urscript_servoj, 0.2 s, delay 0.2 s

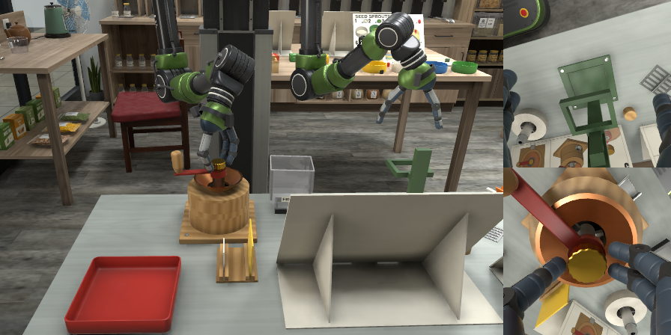R joints -32 3 113 -37 -99 -120, 459 -56 917, -1 1 -100, -78 63 2, 40, tips 0 -29 145, 12 28 146, -12 28 146. L joints 32 -3 133 -23 -96 -152, 365 448 990, 0 0 -100, 36 93 0, 126, tips 0 75 145, 12 -74 147, -12 -74 147. Torso joints 656. Base. Camera 1419 -36 1356, -90 6 -43, 6 100 1
servoj([-0.5628, 0.0601, 1.9643, -0.6473, -1.7271, -2.0985]) # right
rq_move(174) # right
set_thumb([0.000, -0.029, 0.145]) # right
set_index([0.012, 0.028, 0.146]) # right
set_middle([-0.012, 0.028, 0.146]) # right
servoj([0.5542, -0.0535, 2.3257, -0.4048, -1.6737, -2.6565]) # left
rq_move(0) # left
set_thumb([0.000, 0.075, 0.145]) # left
set_index([0.012, -0.074, 0.147]) # left
set_middle([-0.012, -0.074, 0.147]) # left
set_torso([0.656])
set_base([0.000, 0.000, 0.0000])

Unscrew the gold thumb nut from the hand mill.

servoj([-0.5628, 0.0605, 1.9625, -0.6484, -1.7297, -2.1000]) # right
rq_move(193) # right
set_thumb([0.000, -0.024, 0.145]) # right
set_index([0.012, 0.023, 0.146]) # right
set_middle([-0.012, 0.024, 0.146]) # right
set_base([0.000, 0.000, -0.0001])
